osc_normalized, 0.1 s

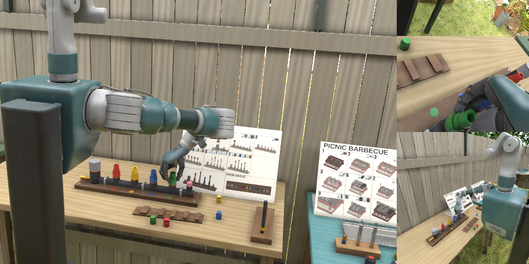R 525 -174 86, 0 0 -100, -54 84 0, 23, tips 14 26 124, 24 63 125, 6 65 125, -10 43 56, -22 42 51. Base. Camera -869 -568 745, 93 20 -30, 22 -97 5

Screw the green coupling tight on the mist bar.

[0.000, 0.000, 0.000, -0.001, -0.009, -0.114, 0.83, 0.000, 0.000, 0.000, 0.000, 0.000, 0.000, 0.000, 0.000, 0.000, 0.000, 0.000, 0.000, 0.000, 0.000, 0.000, 0.000, 0.000, 0.000]
